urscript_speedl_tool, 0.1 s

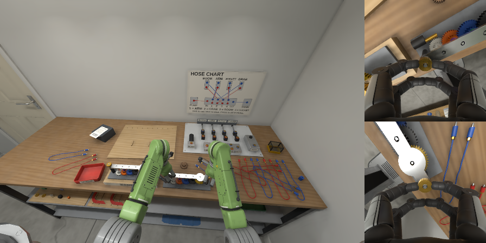R 161 699 347, 0 100 0, 54 0 84, 18, tips 17 -17 131, 18 17 130, -18 6 127, -18 -6 127. L -100 698 358, 0 100 0, 84 0 -54, 18, tips 18 17 131, 18 -17 130, -18 -6 127, -18 6 127. Base. Camera 781, 0 63 77, 100 0 0

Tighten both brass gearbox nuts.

speedl(in_tool([0.000, 0.000, 0.000, 0.00, 0.00, 0.00]), a=5) # right
rq_move(249) # right
set_thumb([0.000, 0.000, 0.000]) # right
set_index([0.000, 0.000, 0.000]) # right
set_middle([0.000, 0.000, 0.000]) # right
set_ring([0.000, 0.000, 0.000]) # right
speedl(in_tool([0.000, 0.000, 0.000, 0.00, 0.00, 0.00]), a=5) # left
rq_move(249) # left
set_thumb([0.000, 0.000, 0.000]) # left
set_index([0.000, 0.000, 0.000]) # left
set_middle([0.000, 0.000, 0.000]) # left
set_ring([0.000, 0.000, 0.000]) # left
set_base([0.000, 0.000, 0.00])
